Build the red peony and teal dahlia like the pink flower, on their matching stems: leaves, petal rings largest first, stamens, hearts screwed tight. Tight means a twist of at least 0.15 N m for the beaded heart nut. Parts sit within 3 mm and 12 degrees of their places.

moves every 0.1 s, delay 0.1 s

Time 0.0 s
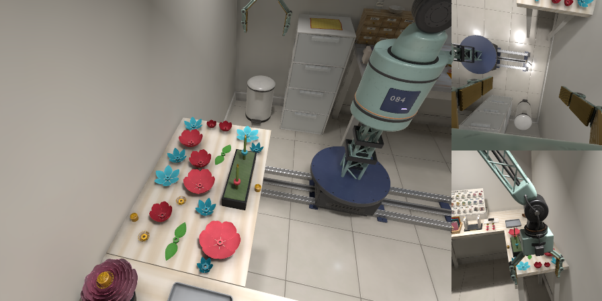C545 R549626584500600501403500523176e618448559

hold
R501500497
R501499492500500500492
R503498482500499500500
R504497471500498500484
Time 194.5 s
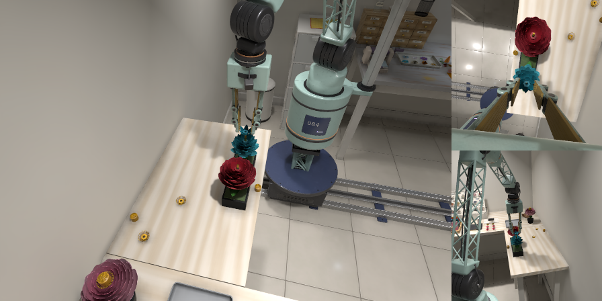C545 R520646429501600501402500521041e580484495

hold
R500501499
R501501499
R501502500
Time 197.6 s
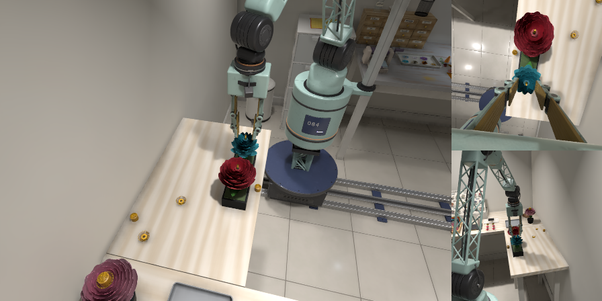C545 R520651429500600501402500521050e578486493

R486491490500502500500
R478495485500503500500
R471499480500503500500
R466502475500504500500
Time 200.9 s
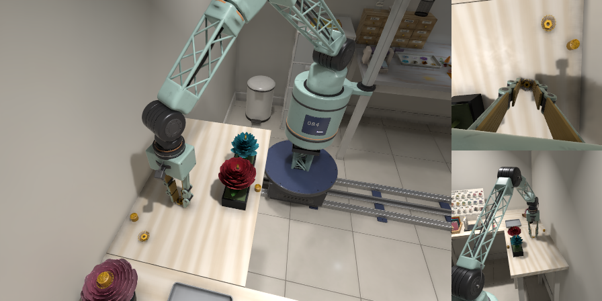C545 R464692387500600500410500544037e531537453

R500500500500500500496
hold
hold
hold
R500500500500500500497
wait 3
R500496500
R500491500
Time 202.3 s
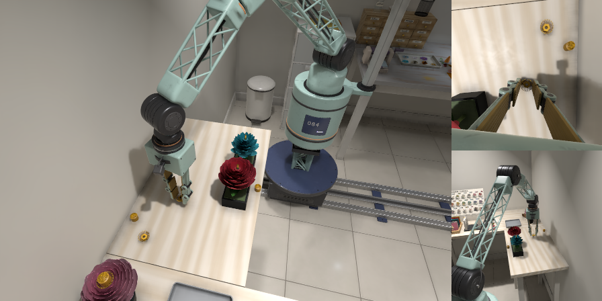C545 R464684387500600500410500544035e534531455

R518460503501497500500
R524460503500497499500
R530460503501496499500
R533461503501495499500
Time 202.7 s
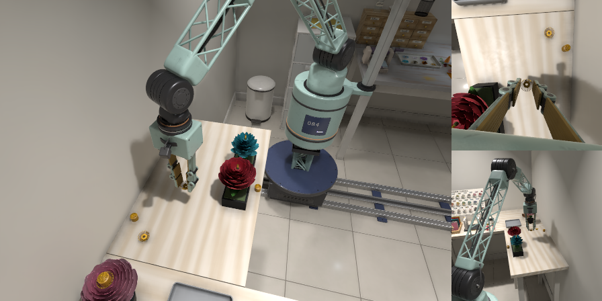C545 R473667388499600499409500541035e545519461

R536462504501495499500
R535464506501495499500
R535470505501495498500
R535478505501495498500
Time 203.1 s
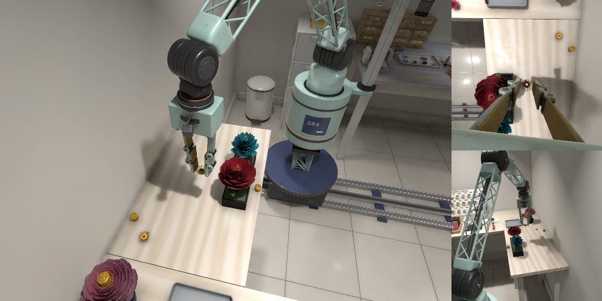C545 R488650390498600499406499533035e558506468

R535486506501495498500
R534492505501495498500
R532498504501495498500
R530500503501496498500
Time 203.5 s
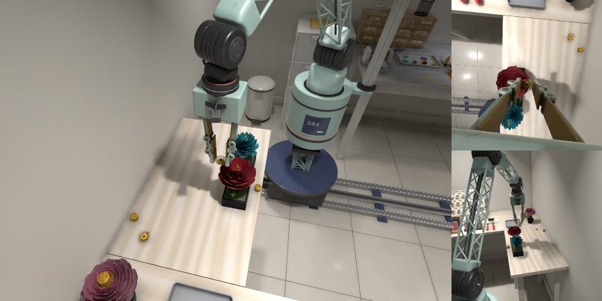C545 R503645392499600499403499526035e568499472

R524501502501497499500
R517502501501498499500
R509504501
R503504500
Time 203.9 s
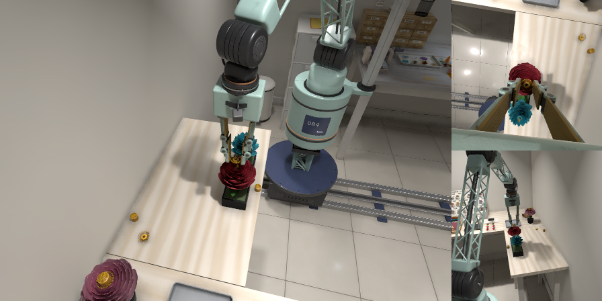C545 R512646393499600500402499522035e572497473

R501503500500499499500
R500503500500499499500
R500503500
hold
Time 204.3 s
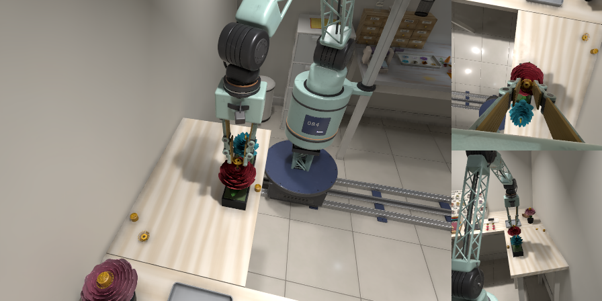C545 R513647393500600500402500521035e571497472

R500500500
hold
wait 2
R500500500500501500500
R500500500500502500500
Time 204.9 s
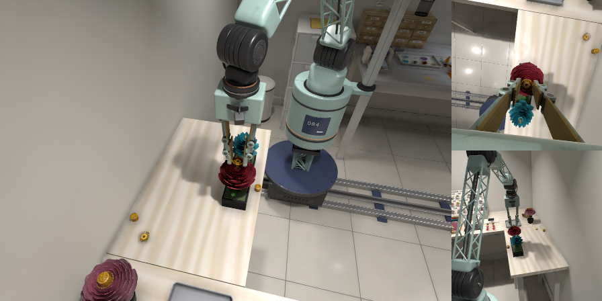C545 R513647393500600500402500522035e571498472

R500501500
R500503500
R500505500
R500506500
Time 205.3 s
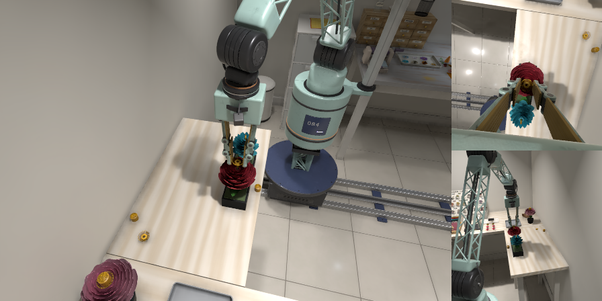C545 R512648393500600500403500523035e571498471

R500506500
R501506500
R501505501
R500504501
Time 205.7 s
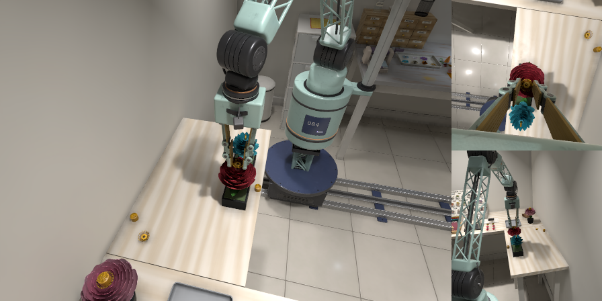C545 R513651394500600501403500523035e570499471

R499503500
hold
R500501500
hold
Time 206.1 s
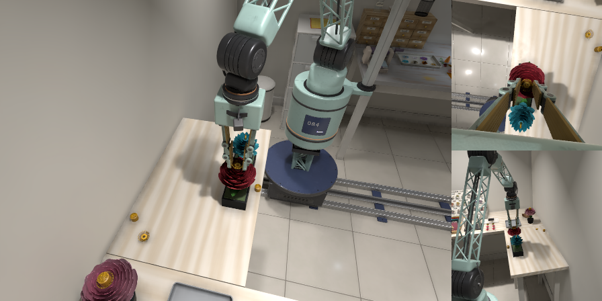C545 R513652394500600500403500523035e570499470

hold
hold
R500500500500500500508
hold
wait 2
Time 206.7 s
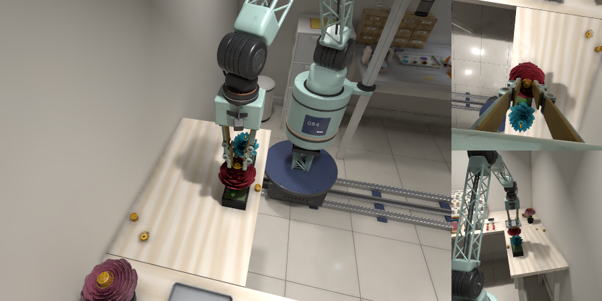C545 R513652394500600500403500523039e570499470

hold
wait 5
R499496499
R497492498500501500500
R492490496
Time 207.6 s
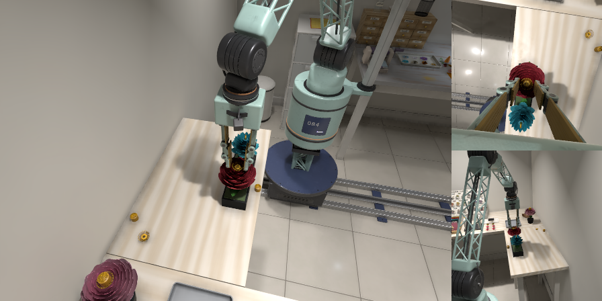C545 R512651393500600500403500523043e570499471

R485492493500502500505
R477496488500503500500
R471500484500503500503
R466502482500503500500
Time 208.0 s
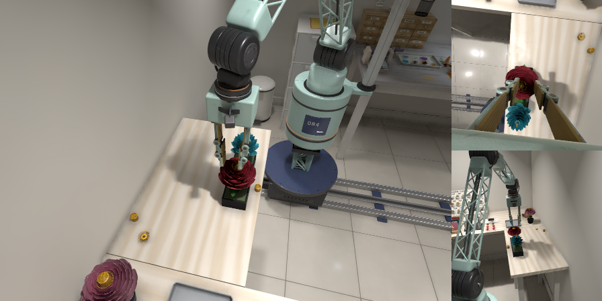C545 R505648389500600500404500526048e565503467

R463501481500504500500
R462500480500504501500
R462500480499504501500
R462501480499504502500
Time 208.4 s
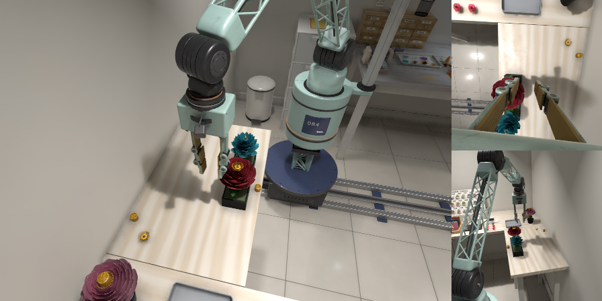C545 R489648381501600502405501532046e554513460

R461502480499504502500
R462502479499504501505
R462502480499504501500
R462507479499504502500
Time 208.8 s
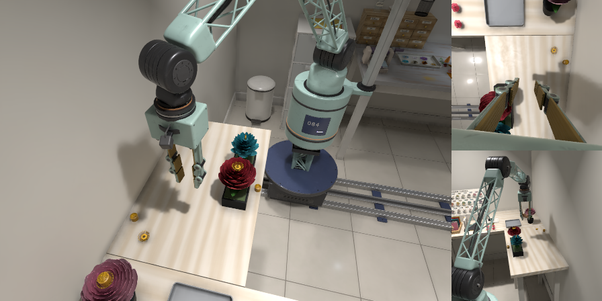C545 R473648372502600502407501538046e543526453

R462513479499504502500
R463519479499504502500
R463524480498504502500
R463530480498504502500
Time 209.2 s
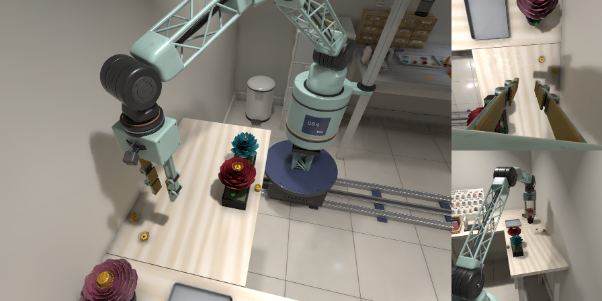C545 R457653363502600502410501543051e532545444

R463535481499504502500
R467537483499504501500
R473536486
R482535489498502502500
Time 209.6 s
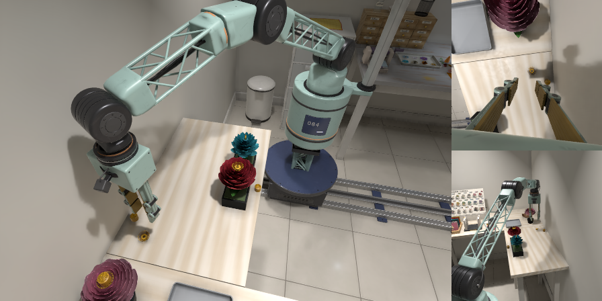C545 R442667355502600502412501548051e521570437

R490536492
R495534496
R498533499
R501528500
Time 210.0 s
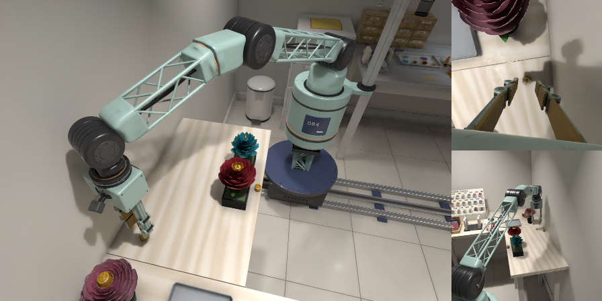C545 R438683353501600501413501549051e518579435

R501522500
R501516500
R500510500
hold
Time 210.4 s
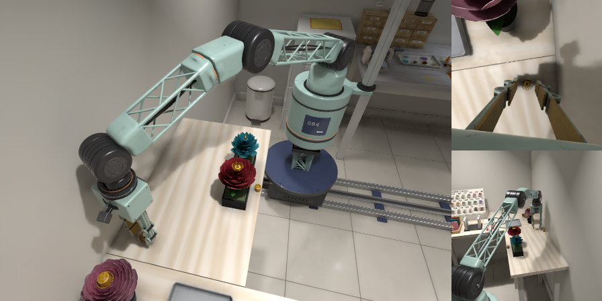C545 R438692353501600501413500549051e518580434

R500501500
hold
hold
R500500500500500500497
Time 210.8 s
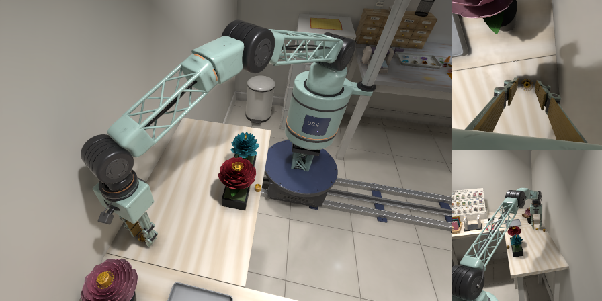C545 R438692353500600500413500549051e518580435

hold
R500500500500500500485
hold
hold
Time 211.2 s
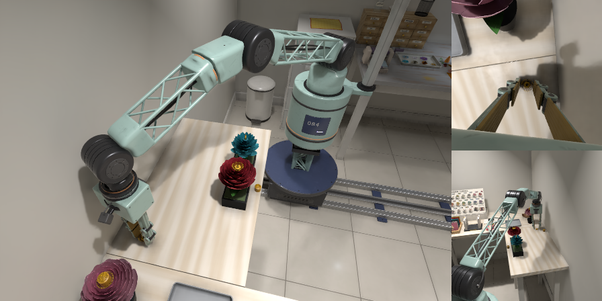C545 R438692353500600500413500549036e518580435

hold
R500500500500500500496
hold
hold
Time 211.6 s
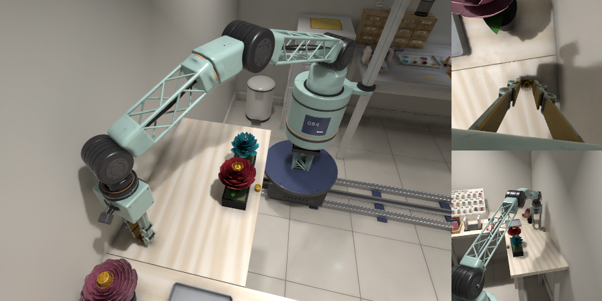C545 R438692353500600500413500549035e518580435

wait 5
R500496500
R501491500
R501482500
R501475501
R504467505
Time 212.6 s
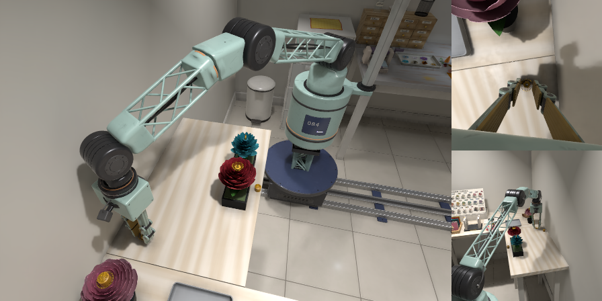C545 R439687353500600500413500549035e519576435

R509462509501499500500
R515458514501498500500
R520457519501498499500
R525457524501497499500
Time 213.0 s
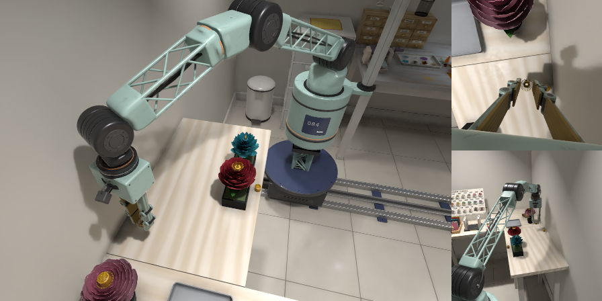C545 R443670358499600500412499548035e525557441

R527457525501497499500
R528459526501497498500
R528464526502497498500
R529472526502497498500
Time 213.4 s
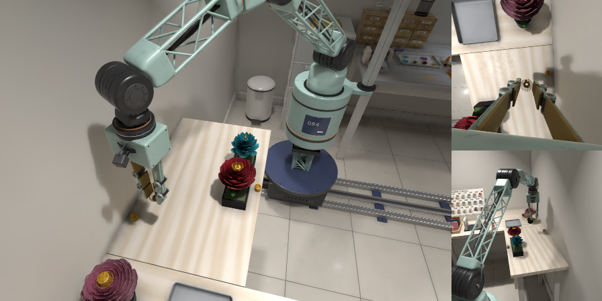C545 R455652369498600499410499544035e536533452

R529480524502497498500
R528490524502497498500
R527496524502497498500
R527499524
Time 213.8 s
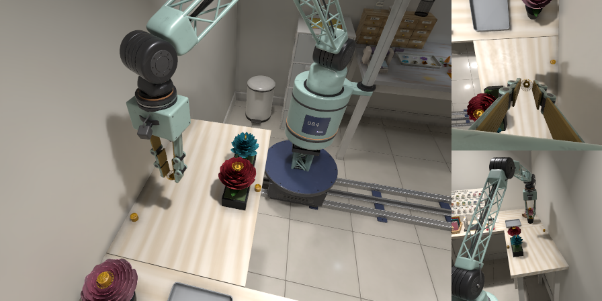C545 R467645380499600499408499540035e546518461

R528500525501498498500
R527500525501497499500
R526499524501497499500
R527499524502497499500
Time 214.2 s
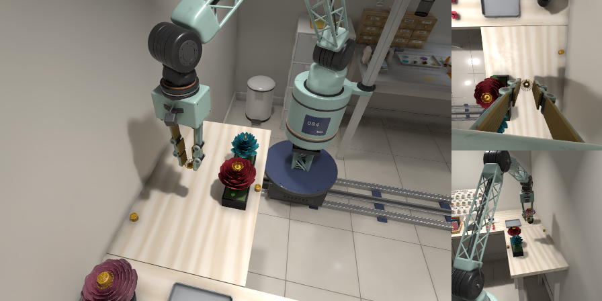C545 R479645391499600499407499536035e554507469

R527499525502497499500
R528499525501497498500
R528500525501497498500
R528500525501497499500
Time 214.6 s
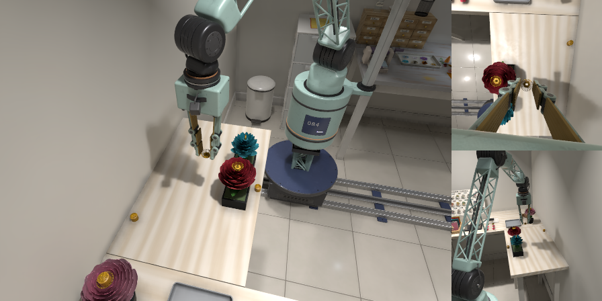C545 R491645402499600499405499532035e562499477

R528499525501497499500
R528499525501497499500
R527500525501497498500
R527499525502497498500
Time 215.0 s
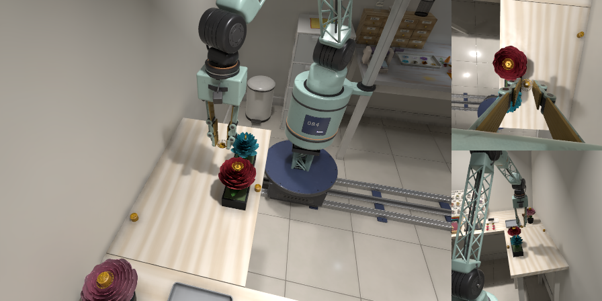C545 R503645413499600499404499527035e571491485

R526499525502498499500
R526499523501498499500
R525500522501497499500
R520500518
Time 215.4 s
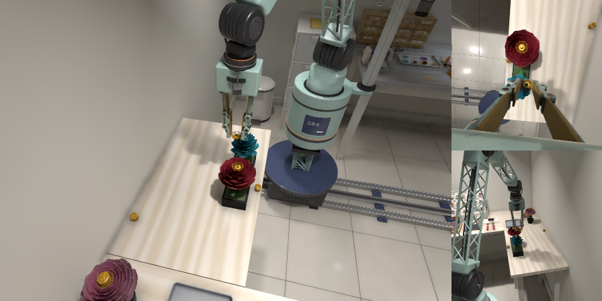C545 R515645424499600499403499524035e578486493

R515502514501499498500
R509503509501499498500
R504504504501499499500
R501504501
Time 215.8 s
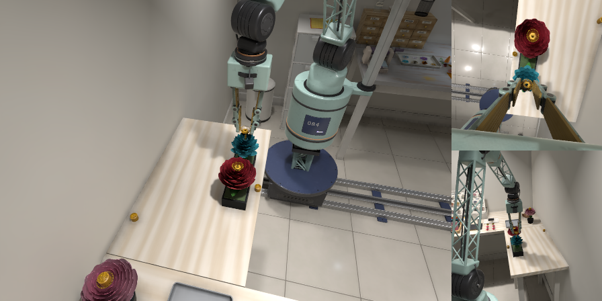C545 R520646429500600500402500521035e581484495

R500503500
R500503499
hold
R500501500
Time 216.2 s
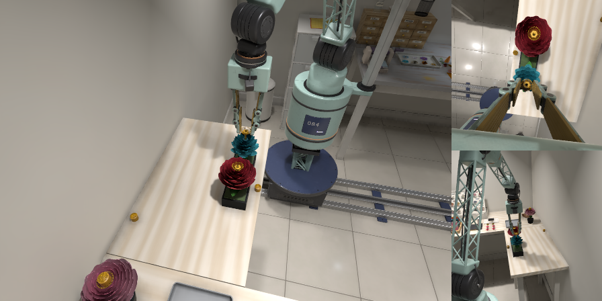C545 R521647429500600501402500521035e580485494

hold
hold
R500500500500501500500
R499500500500502500500
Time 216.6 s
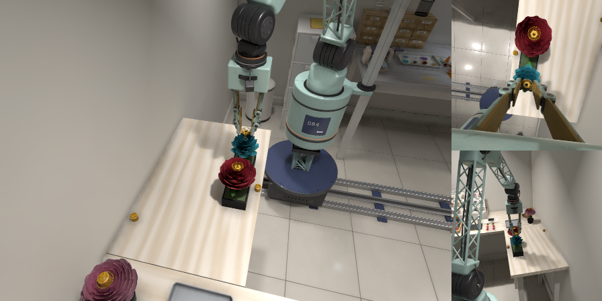C545 R520647429500600501402500522035e580485495

R499501500
R500503500
R501505500
R501505500
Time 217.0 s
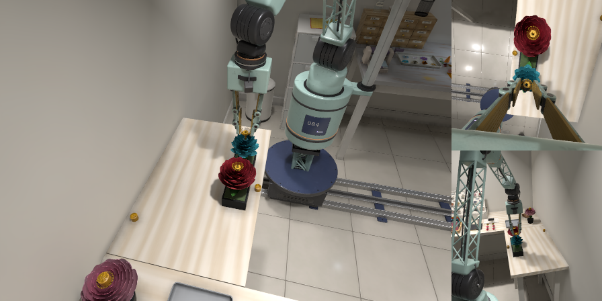C545 R520648429500600501403500523035e579485494

R500506500
R500506500
R500506499
R500504500
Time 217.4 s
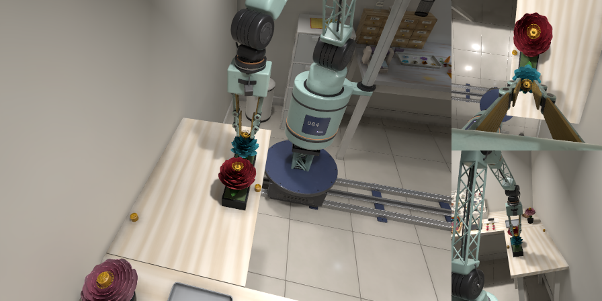C545 R521651429500600501403500523035e578486493

R500503500
R500502501
R500501500
hold
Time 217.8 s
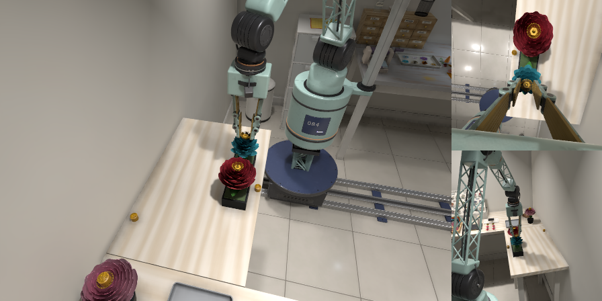C545 R520652429500600500403500523035e578486492

R500500500
hold
R500500500500500500514
R500500500500500500508
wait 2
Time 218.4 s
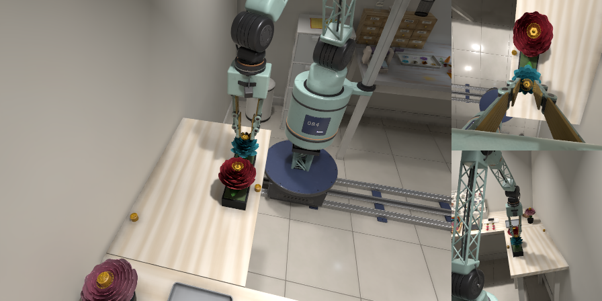C545 R520652429500600501403500523043e578486492

hold
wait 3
R500495499500501500500
R501490498500502500500
R503490497500505500500
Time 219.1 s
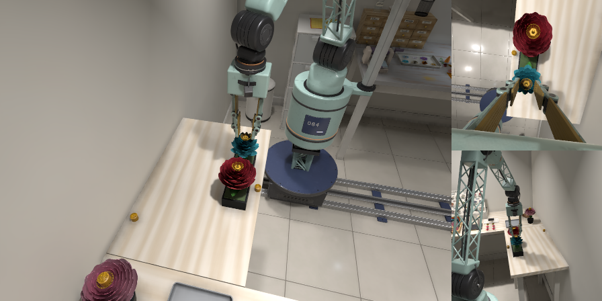C545 R521650429500600501403500524043e579485493

R503494494500508500500
R505497491500512500500
R507499489500515500500
R508501488500517500500
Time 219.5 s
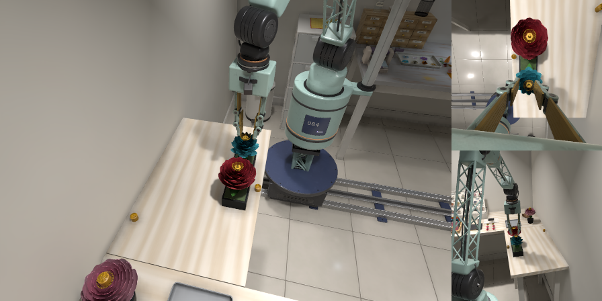C545 R523648425500600501409500541043e581485492

R507501488500517499503
R507500488500517499503
R507500488499517500503
R507500486499517500495
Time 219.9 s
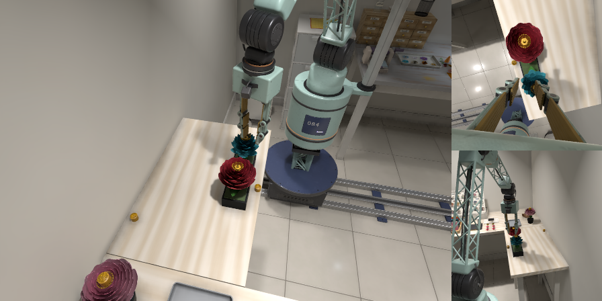C545 R527648420500600501423500564046e581486489

R507500486499517500494
R507501487500517500500
R508500488500517499500
R508500487499517499500
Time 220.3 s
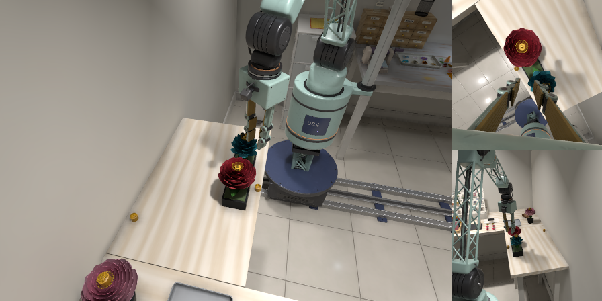C545 R530648414500600501442499582040e582487486

R508501487499517500500
R508504487499517500500
R508508488499517500503
R507516489499517500503
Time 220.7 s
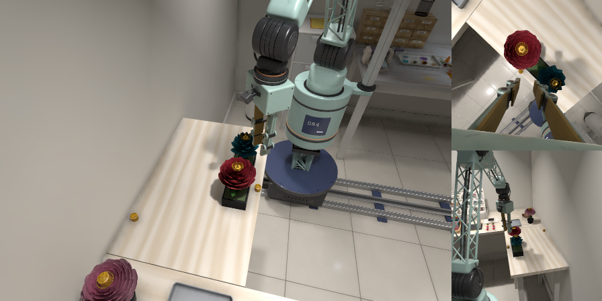C545 R534650408500600500466500594040e583488482

R508524488500517500497
R508532488500517499500
R508535488499516500500
R506537490499513500500
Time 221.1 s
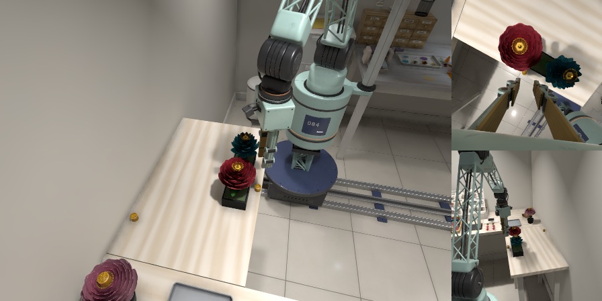C545 R537663403500600501492499600037e580494472

R504538492499510500500
R501538495498506500500
R499537497498503500500
R496535499
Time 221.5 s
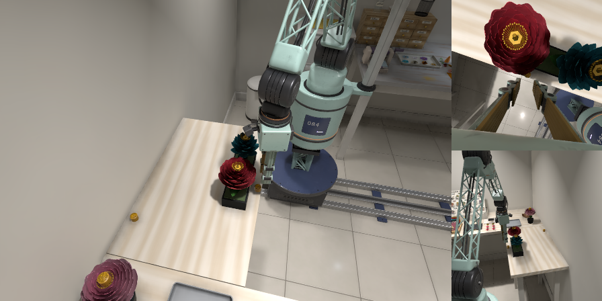C545 R538680400501600501503499600037e575502462

R495532500
R495525501
R496517501
R497508501
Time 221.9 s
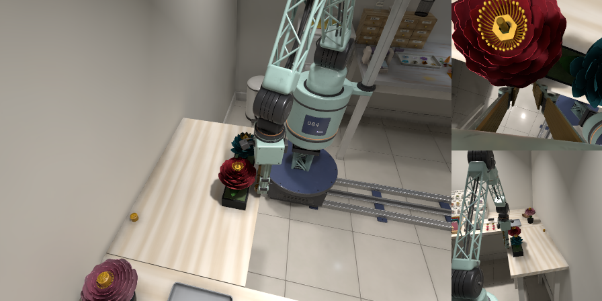C545 R536691400501600500502500600037e570508456

R499503501
hold
hold
hold
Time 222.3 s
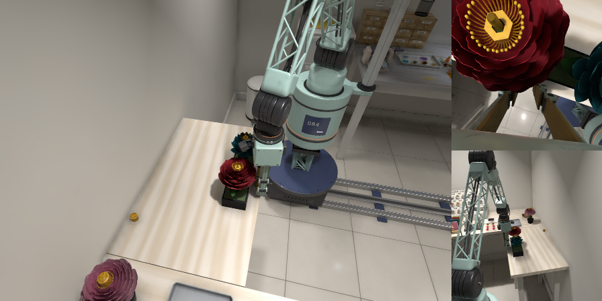C545 R536692400501600500502500600037e569509456

hold
R500500500500500500493
R499500501
hold
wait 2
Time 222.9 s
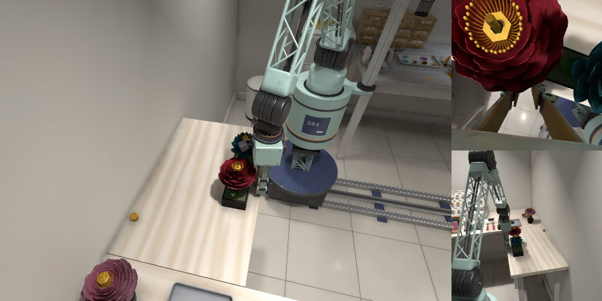C545 R535692401501600499502501600030e569509456

R500500500500500500490
hold
hold
hold
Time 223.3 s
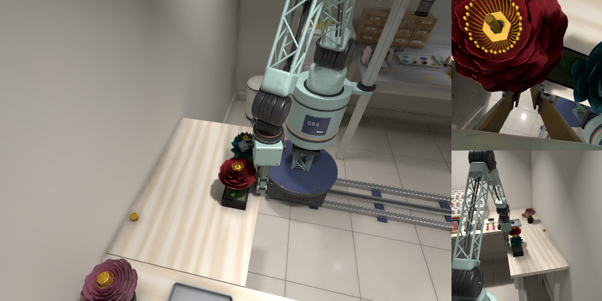C545 R535692401501600499502501600024e569509456

R500500500500500500493
hold
R500500500500500500493
R500500500500500500504
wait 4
R500495500
R500489501
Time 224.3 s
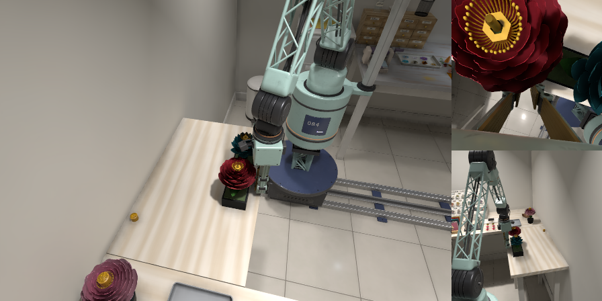C545 R535691401501600499502501600024e569508456

R501479501
R502470501
R502461501501499500500
R502455499501498500500
